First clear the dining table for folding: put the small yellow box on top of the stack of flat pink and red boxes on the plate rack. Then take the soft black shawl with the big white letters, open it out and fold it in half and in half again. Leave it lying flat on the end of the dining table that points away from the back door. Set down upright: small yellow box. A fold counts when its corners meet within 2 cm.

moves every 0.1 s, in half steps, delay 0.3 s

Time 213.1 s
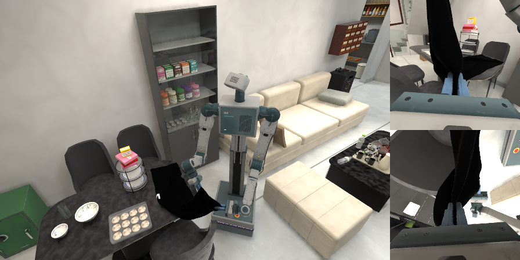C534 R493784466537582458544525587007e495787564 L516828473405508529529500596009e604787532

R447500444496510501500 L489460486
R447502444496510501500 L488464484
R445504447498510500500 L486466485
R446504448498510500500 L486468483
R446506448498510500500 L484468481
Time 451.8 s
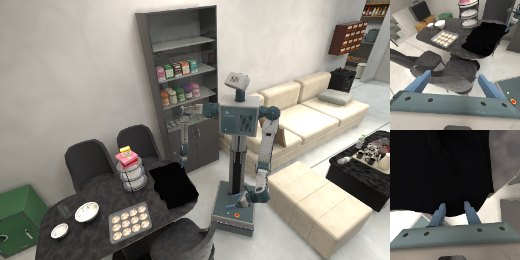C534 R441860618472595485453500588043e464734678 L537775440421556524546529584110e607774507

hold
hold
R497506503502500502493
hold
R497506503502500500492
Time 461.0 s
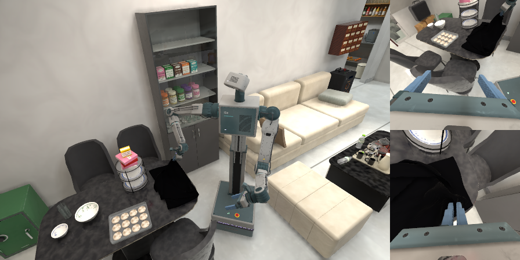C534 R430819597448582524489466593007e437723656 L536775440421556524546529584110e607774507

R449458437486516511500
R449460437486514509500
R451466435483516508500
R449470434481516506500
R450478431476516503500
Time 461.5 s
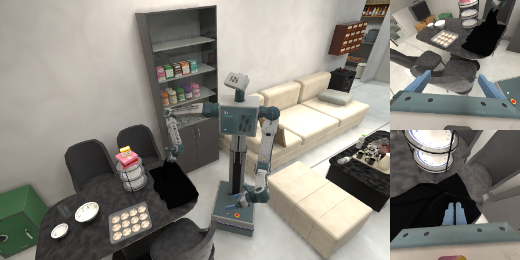C534 R418808583442578525504472596004e432723648 L536775440421556524546529584110e607774508

R452488431474516502500
R454502428469516497500
R457516427468516493500
R461530427465514491500
R466542430465512489500
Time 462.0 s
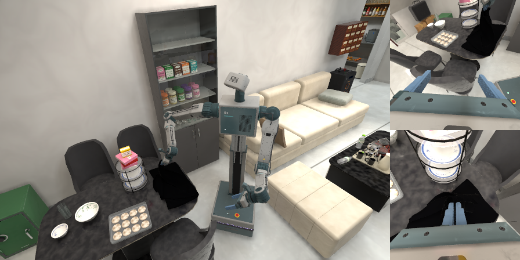C534 R407804567443580519516488598004e431729643 L536775440421556524546529584110e607775508

R469550433467510489500
R469554435467510489500
R470558439469512490500
R471560441471512490500
R472562447474512491500
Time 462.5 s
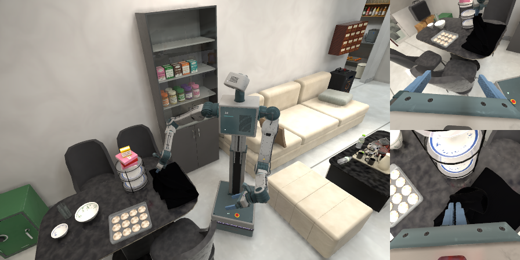C534 R398812552452587505526509596004e436743638 L536775440421556524546529584110e607775508

R470566449476512493500
R472568455478512495500
R474572459478512495500
R478574464481510496500
R481572469483510498500
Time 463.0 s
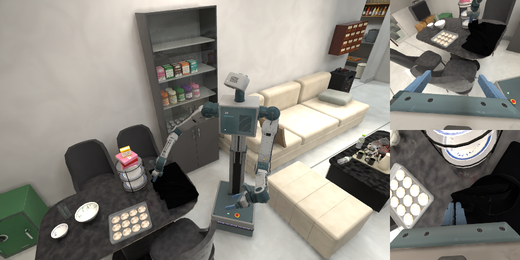C534 R391826539458590492536525590004e443758629 L536775440421556524546529584110e607775508

R489550480
hold
R502504500
hold
hold
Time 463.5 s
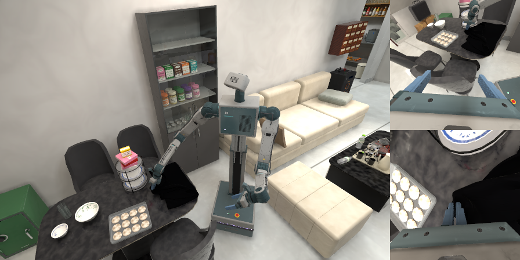C534 R386841532460590484543534584004e450769618 L536775440421556524546529584110e607775508

hold
hold
R500496500498502500500
hold
hold
hold
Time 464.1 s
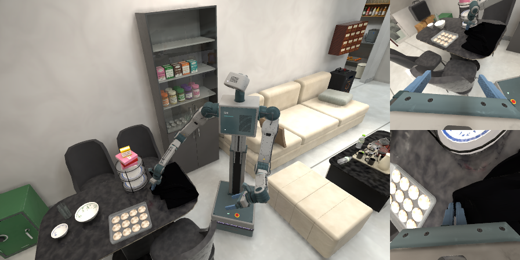C534 R386841532460590484543534584004e451770618 L536775440421556524546529584110e607775508

R500508498
R498520492
R497528488
R497528486500500500510
R498518490500500500507
R496506493500500500519
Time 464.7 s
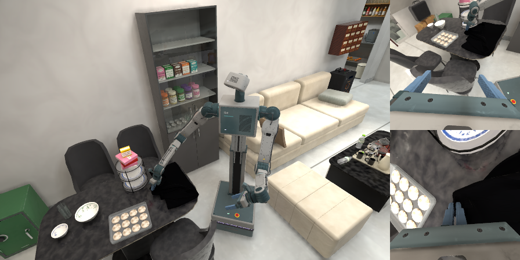C534 R386843531460590484543534583004e452771617 L536775440421556524546529584110e607775508

R497498495
R497496497498500500523
R497496497
R498490498500500500516
R502458502499504496500
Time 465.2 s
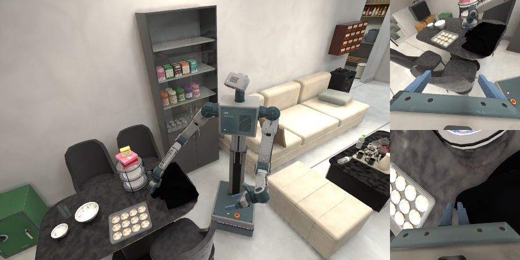C534 R385847529460590484543534583011e453773612 L536775440421556524546529584110e607775508

R510422506500508490500
R519398520501512485500
R527396539505516485500
R535412564513520483500
R537432586520524481500
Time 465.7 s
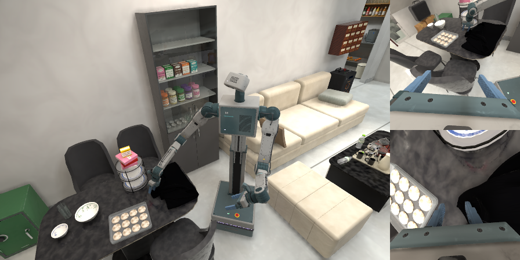C534 R384842528462591484546534582047e451770613 L536775440421556524546529584110e607775508

R537458602527528482500
R535478613529530483500
R532496620531532485500
R529504625532532487500
R527508625532532489500
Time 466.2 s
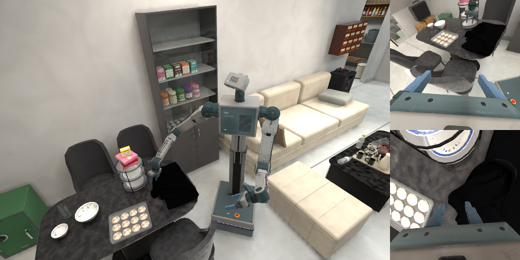C534 R391825542472596498561519577047e440756626 L536775440421556524546529584110e607775508

R524508620531530491500
R518504584523522493500
R510500545
hold
hold
